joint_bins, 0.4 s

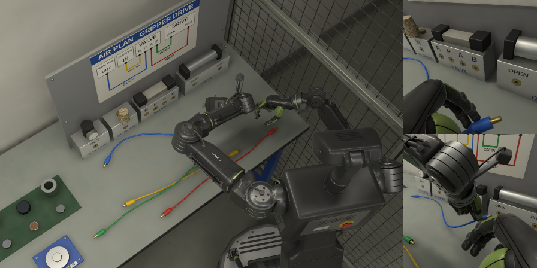R joints 36 12 -31 107 62 -75 17, 432 66 163, -27 54 -79, 72 66 20, 30, tips 15 25 124, 24 70 125, 6 70 125, -10 40 66, -21 39 59. L joints 88 37 -104 101 47 -92 156, 564 222 103, 42 -13 -90, -21 -98 5, 9, tips 15 -35 124, 24 -60 125, 6 -59 125, -10 -43 56, -22 -41 51. Torso joints 466. Base. Camera -473 613 1856, 46 -16 -88, -21 -98 6

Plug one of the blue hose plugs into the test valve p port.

128 128 128 128 128 128 128 80 128 128 128 128 128 128 128 128 128 128 128 128 128 128 128 129 118 141 96 174 114 130 1 128 129 128 128 128 128 128 128 128 128 128 128 128 128 128 128 128 128 128
